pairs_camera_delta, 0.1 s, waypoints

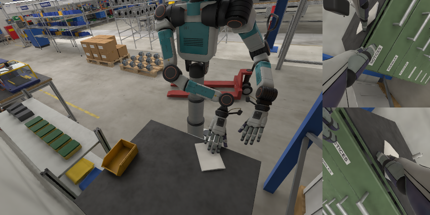R 290 173 819, -10 74 67, -32 61 -72, 27, tips 56 104 74, 26 141 91, 4 151 96, -17 141 93, -39 121 81. L 493 143 813, 28 85 45, 75 -49 45, 26, tips 56 -104 74, 27 -140 92, 4 -150 97, -18 -142 93, -39 -121 80. Camera 1643, -12 -78 -62

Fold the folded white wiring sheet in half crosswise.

R: position x=-22 y=+0 z=+14 rotation rx=-1.1 ry=-11.1 rz=-9.0 grip=-2 thumb thumb_x=+0 thumb_y=+0 thumb_z=+0 index index_x=+0 index_y=-2 index_z=+2 middle middle_x=+0 middle_y=-1 middle_z=+2 ring ring_x=+0 ring_y=-1 ring_z=+0 little little_x=+0 little_y=-1 little_z=+0 | L: position x=+0 y=+0 z=+0 rotation rx=-0.1 ry=+0.4 rz=+0.3 grip=-1 thumb thumb_x=+0 thumb_y=+0 thumb_z=+0 index index_x=+0 index_y=+1 index_z=+1 middle middle_x=+0 middle_y=-1 middle_z=-1 ring ring_x=+0 ring_y=+0 ring_z=+0 little little_x=+0 little_y=+0 little_z=+0
